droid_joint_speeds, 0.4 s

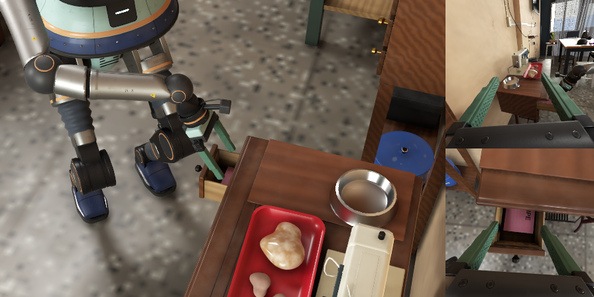R joints 75 8 -90 73 64 -56 -155, 547 78 90, 35 35 -87, 71 -70 1, 80. L joints -27 43 79 128 -66 66 -25, 334 409 432, 90 -43 -7, -43 -90 0, 80. Torso joints 230. Camera 1527 -469 1404, -58 32 -75, 46 89 2

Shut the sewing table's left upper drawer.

[-0.20, 0.67, -0.01, 1.03, -0.84, 0.26, 0.72, 0.24, 0.00, 0.00, 0.00, -0.01, 0.00, 0.00, 0.00, 0.00, 0.000]
